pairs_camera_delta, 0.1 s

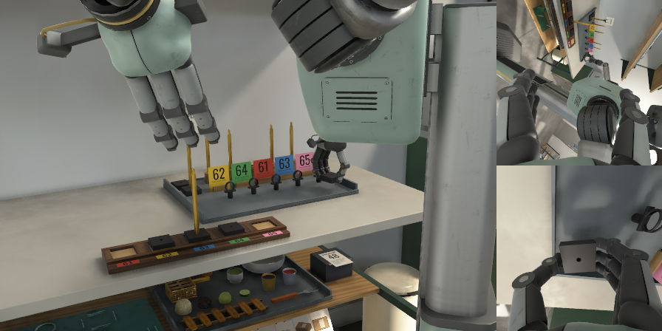R 261 30 1619, 2 96 28, -61 -21 76, 46, tips 0 -33 144, 23 31 146, 0 31 146, -23 30 147. L -70 -101 554, 18 22 96, -12 -96 24, 126, tips 0 76 145, 23 -74 147, 0 -74 147, -23 -74 147. Base. Camera 527, -3 -96 -27

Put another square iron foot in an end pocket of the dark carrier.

R: position x=-9 y=+3 z=-12 rotation rx=-0.2 ry=-3.4 rz=-0.9 grip=-15 thumb thumb_x=+0 thumb_y=+33 thumb_z=-12 index index_x=+0 index_y=-20 index_z=-5 middle middle_x=+0 middle_y=-20 middle_z=-5 ring ring_x=+0 ring_y=-20 ring_z=-5 | L: position x=+0 y=+0 z=+0 rotation rx=+0.1 ry=+0.0 rz=-0.1 index index_x=+0 index_y=+0 index_z=+0 middle middle_x=+0 middle_y=+0 middle_z=+0 ring ring_x=+0 ring_y=+0 ring_z=+0
